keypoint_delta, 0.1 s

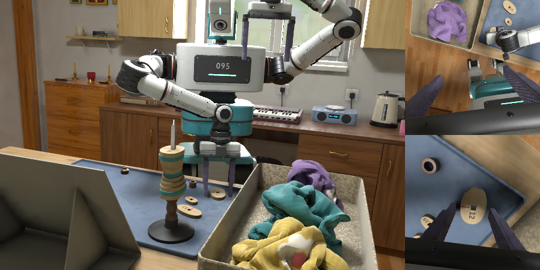R 72 495 1157, 0 99 -17, 100 0 5, 69. L 206 59 1252, 0 100 0, -100 0 -7, 128. Base. Camera 514, 1 25 97, 100 -4 0

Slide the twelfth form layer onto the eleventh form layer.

R500500500527500501473500499 B500500500
